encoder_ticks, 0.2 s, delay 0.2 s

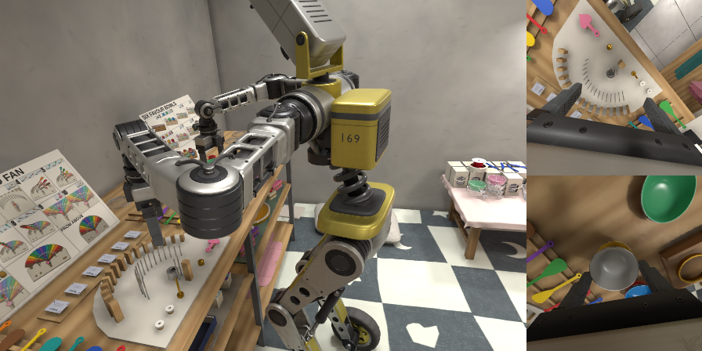R joints 88 16 -96 78 -90 83 -116, 496 -43 98, 0 0 -100, -4 -100 0, 85. L joints 94 105 -87 128 -86 96 -109, 265 420 172, 0 0 -100, -74 67 0, 110. Torso joints 376. Base. Camera -275 787 552, 50 -75 -43, -85 -51 -9
3054,2231,957,2930,1020,2996,724,85,3122,3237,1059,3500,1067,3146,810,110,376,0,0,2048

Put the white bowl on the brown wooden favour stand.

3062,2231,962,2931,1027,3006,723,79,3122,3237,1059,3500,1067,3146,810,110,376,0,0,2048
